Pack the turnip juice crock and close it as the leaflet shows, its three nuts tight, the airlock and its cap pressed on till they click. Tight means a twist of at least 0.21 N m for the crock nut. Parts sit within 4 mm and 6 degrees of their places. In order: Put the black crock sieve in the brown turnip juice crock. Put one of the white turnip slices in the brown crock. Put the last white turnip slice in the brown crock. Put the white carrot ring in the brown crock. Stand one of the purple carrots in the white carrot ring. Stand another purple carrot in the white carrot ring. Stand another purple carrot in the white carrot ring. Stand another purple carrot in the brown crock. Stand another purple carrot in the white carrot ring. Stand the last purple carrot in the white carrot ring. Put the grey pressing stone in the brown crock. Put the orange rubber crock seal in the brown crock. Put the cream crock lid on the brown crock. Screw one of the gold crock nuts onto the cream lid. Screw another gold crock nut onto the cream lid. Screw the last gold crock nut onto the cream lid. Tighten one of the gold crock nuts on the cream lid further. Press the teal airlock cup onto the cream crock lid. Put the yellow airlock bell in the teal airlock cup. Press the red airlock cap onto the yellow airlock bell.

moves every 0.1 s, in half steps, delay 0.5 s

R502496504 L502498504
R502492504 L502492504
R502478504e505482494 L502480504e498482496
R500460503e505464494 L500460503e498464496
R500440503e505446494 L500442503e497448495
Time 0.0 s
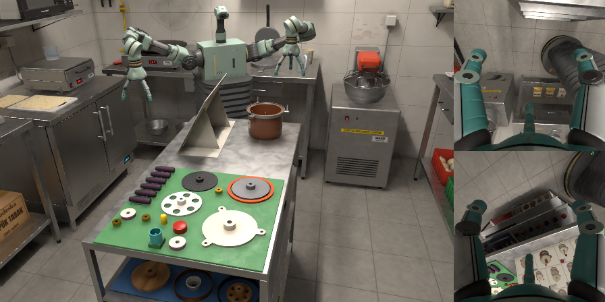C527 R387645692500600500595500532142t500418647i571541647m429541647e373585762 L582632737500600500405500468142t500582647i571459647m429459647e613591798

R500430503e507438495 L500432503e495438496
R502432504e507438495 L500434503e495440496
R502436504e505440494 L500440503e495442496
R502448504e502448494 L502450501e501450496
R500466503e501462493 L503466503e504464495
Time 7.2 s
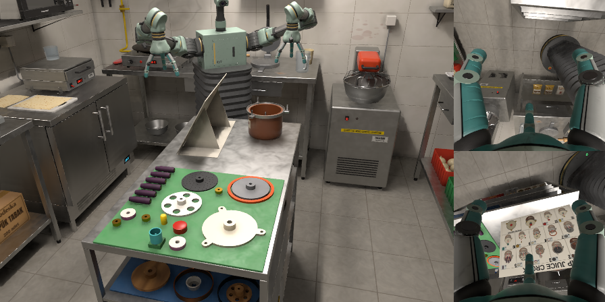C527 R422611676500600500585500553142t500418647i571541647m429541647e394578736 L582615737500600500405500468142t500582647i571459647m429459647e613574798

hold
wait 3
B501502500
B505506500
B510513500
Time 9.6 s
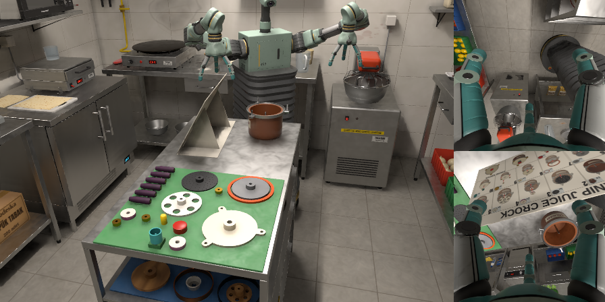C527 R490610653500600500585500552142t500418647i571541647m429541647e458578714 L650615712500600500405500469142t500582647i571459647m429459647e678574775

B533543499
B529538499
B524531499
B519525500
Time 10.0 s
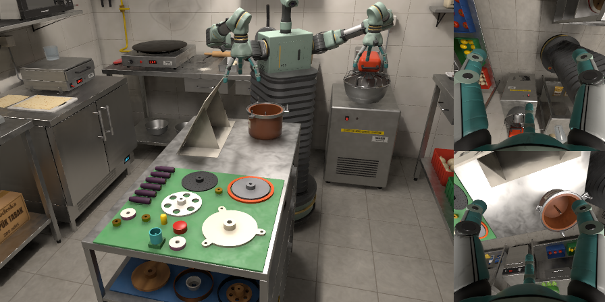C527 R517610644500600500585500552142t500418647i571541647m429541647e485578705 L678615702500600500405500469142t500582647i571459647m429459647e706574764

B514519500
B509513500
hold
B502503497
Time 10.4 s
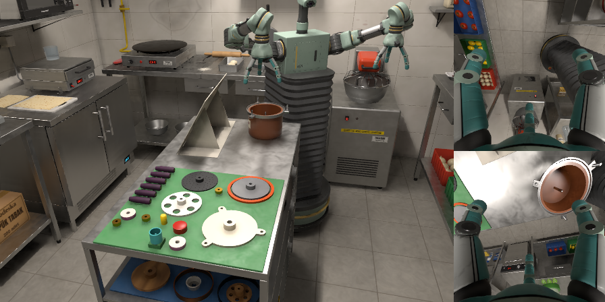C527 R537610637500600500586500552142t500418647i571541647m429541647e506578698 L698615695500600500405500470142t500582647i571459647m429459647e728574756

B503504491
B506508484
B509512477
B511517470
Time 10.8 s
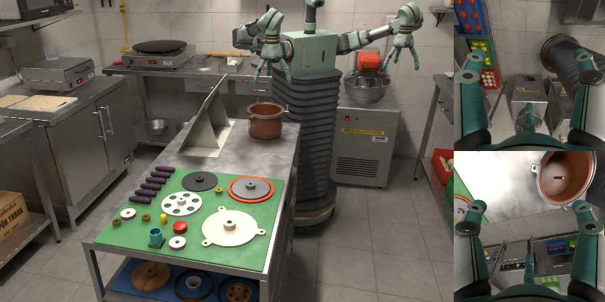C527 R546610634500600500586500552142t500418647i571541647m429541647e516578694 L706615692500600500405500470142t500582647i571459647m429459647e738574753

B514521463
B516524457
B519527451
B521530445
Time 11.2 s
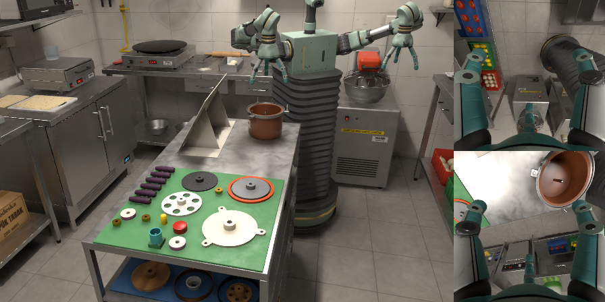C527 R541610636501600500587499549142t500418647i571541647m429541647e516578695 L704614689500600500404500473142t500582647i571459647m429459647e739574749

B523533439
B525535434
B527538430
B529540426
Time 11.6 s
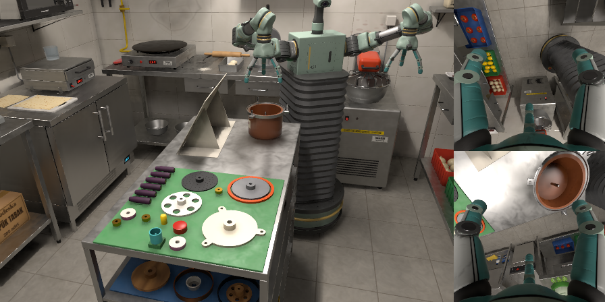C527 R536610641500600500592500539142t500418647i571541647m429541647e517578702 L704615675500600500401500483142t500582647i571459647m429459647e743575733

B531542422
B532543418
B533545416
B534546414
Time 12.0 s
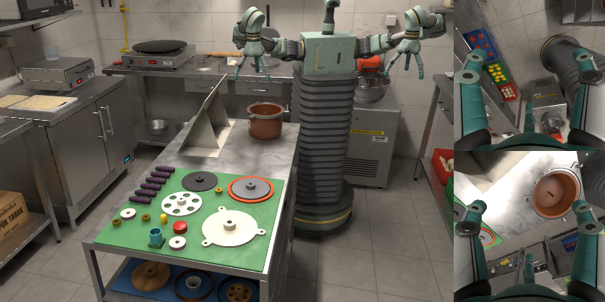C527 R526610651500600500598500522142t500418647i571541647m429541647e518578715 L697615655500600500400500501142t500582647i571459647m429459647e747574707

B535547412
B536547411
B536548411
B535547411
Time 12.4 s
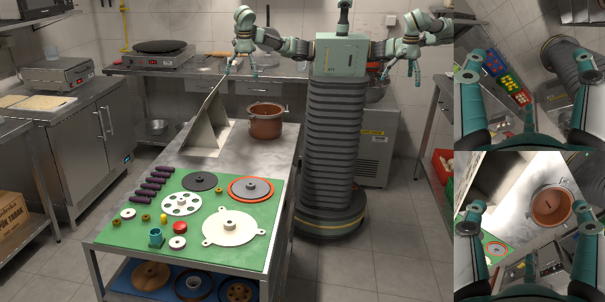C527 R518610667500600500600500500142t500418647i571541647m429541647e524578730 L685615632500600500403500524142t500582647i571459647m429459647e745574671

B535547411
B535546413
B534546415
B532544418
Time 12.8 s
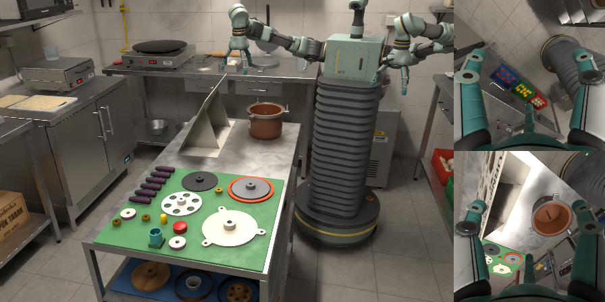C527 R512610685500600500597500475142t500418647i571541647m429541647e534578745 L666615610500600500412500547142t500582647i571459647m429459647e733574633

B531543420
B530541424
B528539428
B526536432
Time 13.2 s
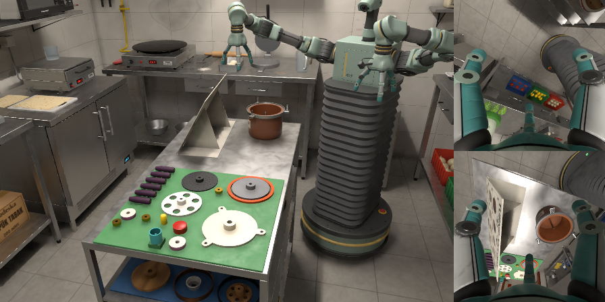C527 R511610705500600500587500451142t500418647i571541647m429541647e547578758 L641615593500600500427500568142t500582647i571459647m429459647e712574599

B524534437
B522531442
B520528448
B518525454
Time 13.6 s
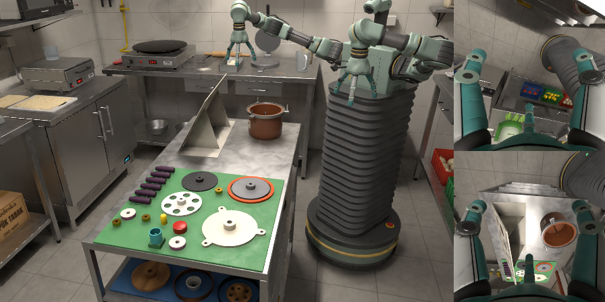C527 R515610722500600500574500433142t500418647i571541647m429541647e562578766 L616615584500600500444500583142t500582647i571459647m429459647e686574573

B515522461
B512518467
B509514474
B507510481
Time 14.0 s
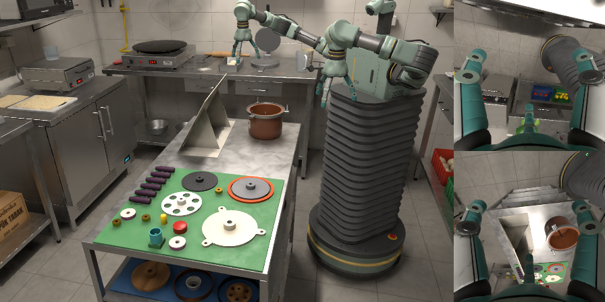C527 R520610735500600500561500421142t500418647i571541647m429541647e575578770 L595615581500600500460500591142t500582647i571459647m429459647e661574558

B504507488
hold
B502503499
B505506501
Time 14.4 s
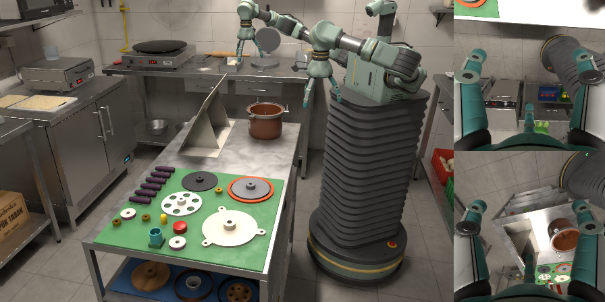C527 R524610742500600500552500414142t500418647i571541647m429541647e583578771 L582615581500600500470500595142t500582647i571459647m429459647e644574550

B508512500
B511517500
B514523500
B517528500
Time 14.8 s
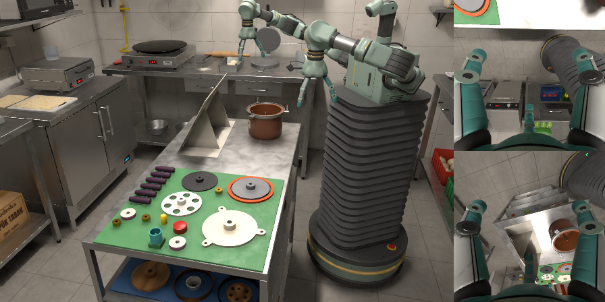C527 R526610744500600500549500413142t500418647i571541647m429541647e586578771 L579615582500600500473500596142t500582647i571459647m429459647e638574548

B520532500
B524536500
B527541500
B529545499
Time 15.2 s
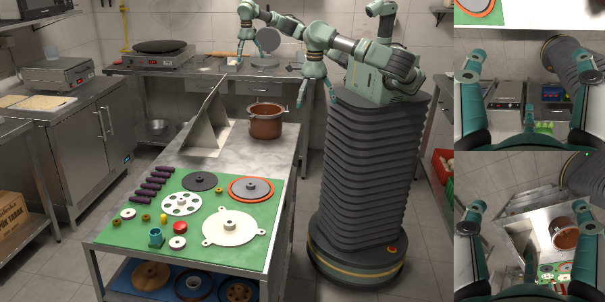C527 R524610739500600500549500413142t500418647i571541647m429541647e584578765 L577615576500600500473500596142t500582647i571459647m429459647e637575543

B531548499
B533551500
B535555500
B537558500
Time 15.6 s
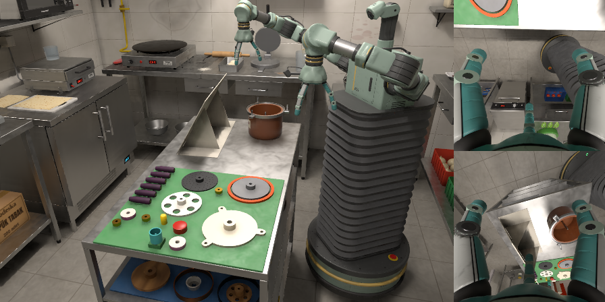C527 R519610723500600500549500413142t500418647i571541647m429541647e580578751 L572615560500600500472500596142t500582647i571459647m429459647e632575528

B539560500
B540562500
B541563499
B541564499
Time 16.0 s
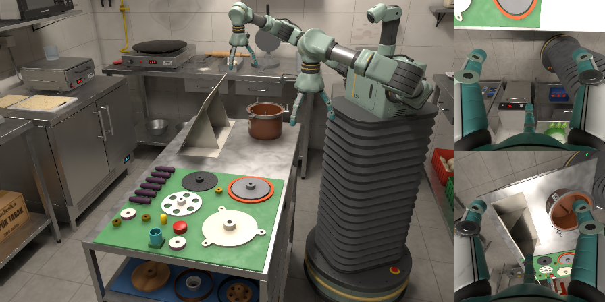C527 R512610700500600500549500413142t500418647i571541647m429541647e574578729 L565615537500600500473500596142t500582647i571459647m429459647e625575506

B542565500
B542566500
B542566500
B542565500
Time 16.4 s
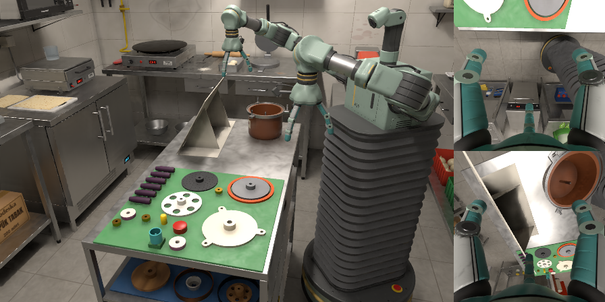C527 R504610671500600500549500413142t500418647i571541647m429541647e565578701 L556615509500600500473500596142t500582647i571459647m429459647e617574478

B541564500
B540563499
B539561499
B538559500
